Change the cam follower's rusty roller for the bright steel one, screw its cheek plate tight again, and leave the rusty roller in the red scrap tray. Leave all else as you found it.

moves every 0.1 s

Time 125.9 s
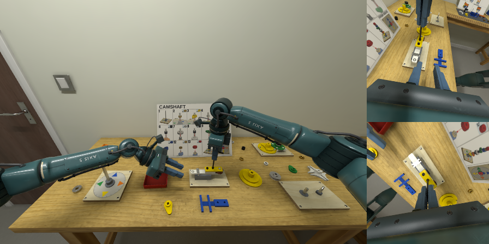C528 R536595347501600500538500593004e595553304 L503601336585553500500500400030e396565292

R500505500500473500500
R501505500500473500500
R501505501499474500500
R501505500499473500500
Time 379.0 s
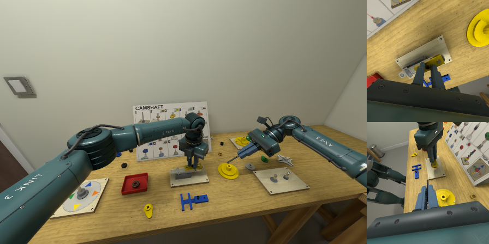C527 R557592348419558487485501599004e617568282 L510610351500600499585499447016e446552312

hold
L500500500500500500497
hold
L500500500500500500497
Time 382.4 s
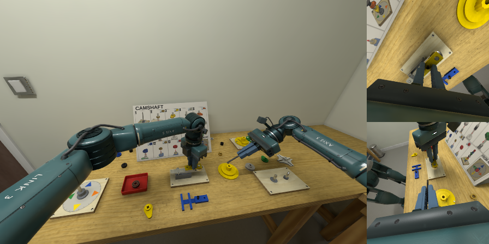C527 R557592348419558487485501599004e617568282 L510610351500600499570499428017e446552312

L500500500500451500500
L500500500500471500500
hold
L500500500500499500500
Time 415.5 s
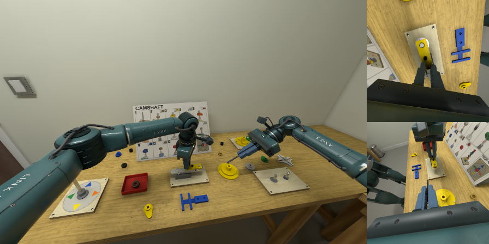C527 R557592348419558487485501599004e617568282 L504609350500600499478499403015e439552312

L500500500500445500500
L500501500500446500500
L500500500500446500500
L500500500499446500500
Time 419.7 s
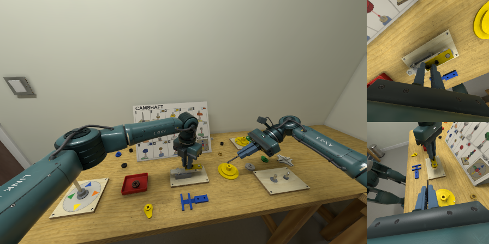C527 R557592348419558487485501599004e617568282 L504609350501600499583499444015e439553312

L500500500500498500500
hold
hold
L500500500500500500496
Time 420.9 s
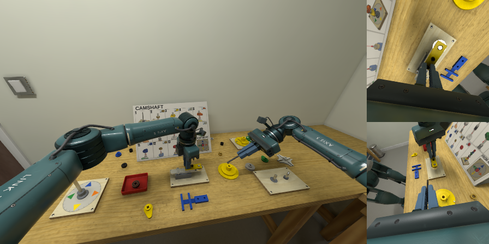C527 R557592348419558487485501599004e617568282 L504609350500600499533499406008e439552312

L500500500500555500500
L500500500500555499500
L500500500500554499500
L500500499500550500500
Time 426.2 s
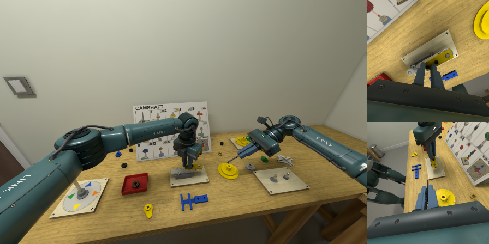C527 R557592348419558487485501599004e617568282 L504609350501600500583499444015e439553312

hold
L500500500
L500500500500500500496
hold
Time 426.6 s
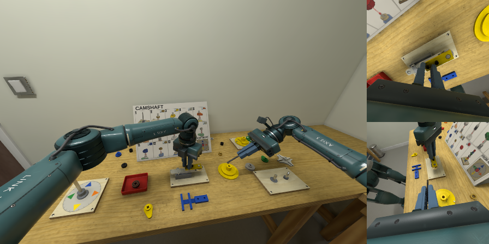C527 R557592348419558487485501599004e617568282 L504610350501600500584499445012e439553312

L500500500500500500497
hold
L500500500500500500497
hold
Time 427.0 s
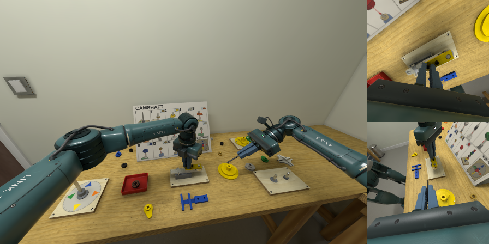C527 R557592348419558487485501599004e617568282 L504610350501600500584499445009e439553312

hold
hold
L500500500500523500500
L500500500500546500500
L500500500500554500500
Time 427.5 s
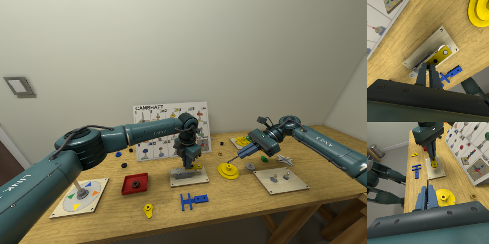C527 R557592348419558487485501599004e617568282 L504610350501600499561499421009e439553312

L500500500500555500500
L500500500500555500500
L500500500500555500500
L500500500500554500500
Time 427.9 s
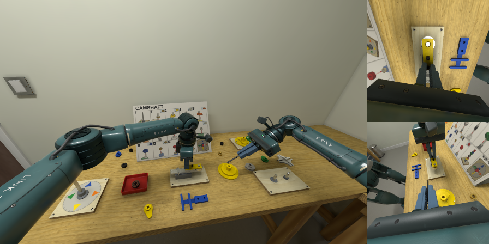C527 R557592348419558487485501599004e617568282 L504610350500600499481499402009e439552312

L500500500500551499500
L500500500500531499500
L500500500500510500506
hold
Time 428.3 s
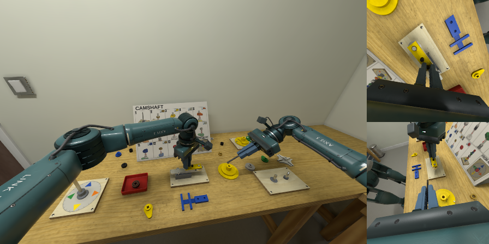C527 R557592348419558487485501599004e617568282 L504610350500600499437499422014e439552312

L500500500500500500500
hold
L500500500500496500500
L500500500500477500500
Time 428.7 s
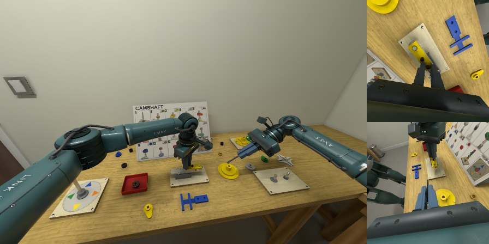C527 R557592348419558487485501599004e617568282 L504610350500600499443499418015e439552312

L500500500500456500500
L500499500500447500500
L500499500500445500500
L500500501500446501500
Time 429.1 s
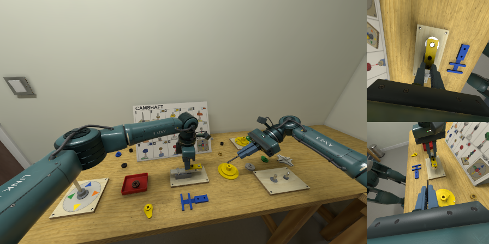C527 R557592348419558487485501599004e617568282 L504609350500600499519499402015e439553312

L500500501499446501500
L500500500500445500500
L500500499500450500500
L500500499500469500500
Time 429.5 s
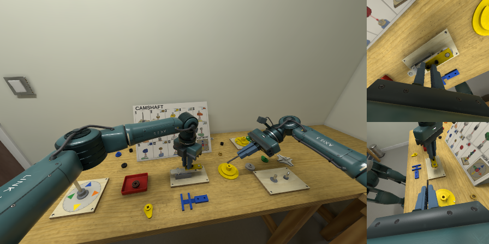C527 R557592348419558487485501599004e617568282 L504609350501600499581499442015e439553312

L500500500500489500500
hold
L500500500500500500500
L500500500500500500496
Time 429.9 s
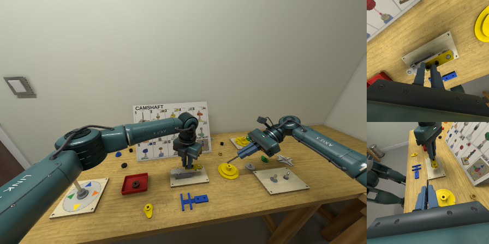C527 R557592348419558487485501599004e617568282 L504609350501600499584499445015e439553312

hold
L500500500500500500497
hold
hold
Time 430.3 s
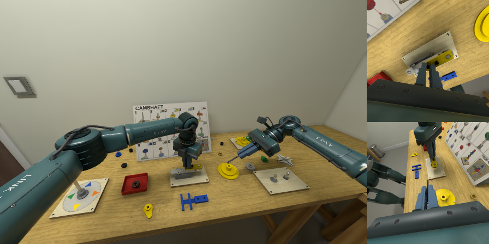C527 R557592348419558487485501599004e617568282 L504609350501600499584499445009e439553312

L500500500500500500497
L500500500500513500500
L500500500500535500500
L500499500500549500500
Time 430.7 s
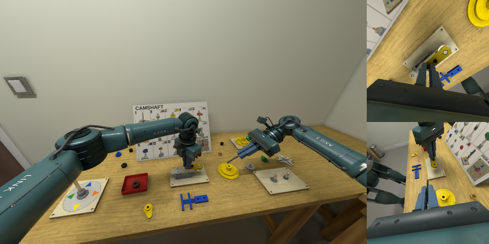C527 R557592348419558487485501599004e617568282 L504609350500600499560499420009e439553312

L500499500500554500500
L500500500500554499500
L500500500500554499500
L500500500501555500500
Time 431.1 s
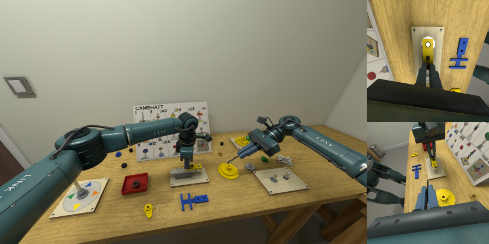C527 R557592348419558487485501599004e617568282 L504610350500600499492499400009e439553312

L500500500501555500500
L500500500500541500500
L500500500500520500500
L500500500500505500506
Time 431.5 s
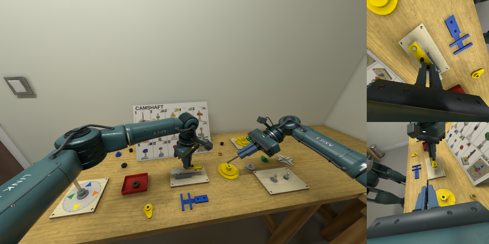C527 R557592348419558487485501599004e617568282 L504610350500600500437500422009e439552312

hold
hold
hold
L500500500500487500500
L500499500500465500500
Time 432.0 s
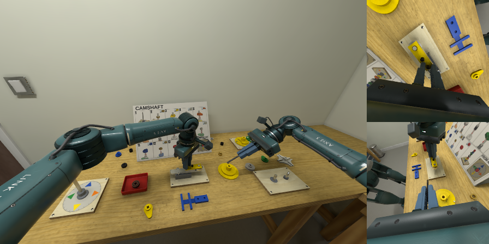C527 R557592348419558487485501599004e617568282 L504610350500600500443500418015e439552312

L500499500500450500500
L500500500500446500500
L500501500500446500500
L500500500500446500500
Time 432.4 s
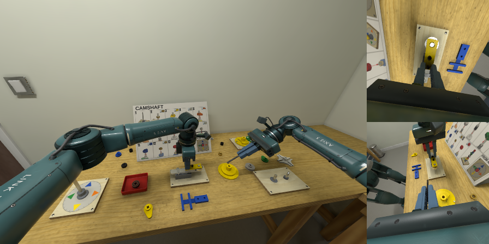C527 R557592348419558487485501599004e617568282 L504609350500600499519499402015e439553312

L500500500500446500500
L500501500500446500500e500498500
L500501500499457500500
L499501500500479500500
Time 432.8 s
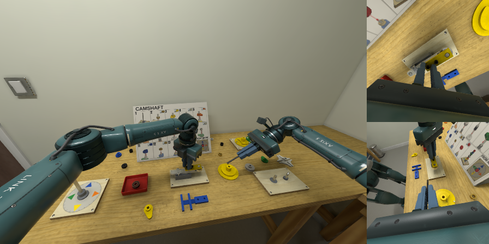C527 R557593348419558487485501599004e617568282 L504610350501600499581499442015e439553312

hold
hold
L500499500
L500499500500501500496
hold
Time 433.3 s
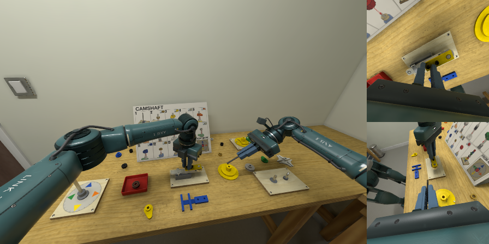C527 R557593348419558487485501599004e617568282 L504610350501600500584499445011e439553312

L500500500500500500497
hold
hold
hold
L500500500500512500497
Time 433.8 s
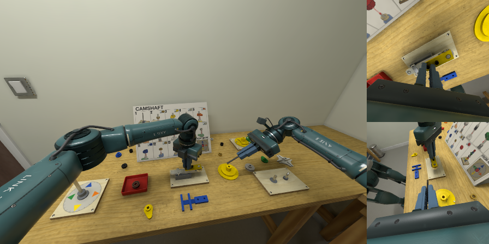C527 R557593348419558487485501599004e617568282 L504610350501600500584499445009e439553312

L500500500500534500500
L499500500500550500500
L500500500500554500500
L500501500500554500500
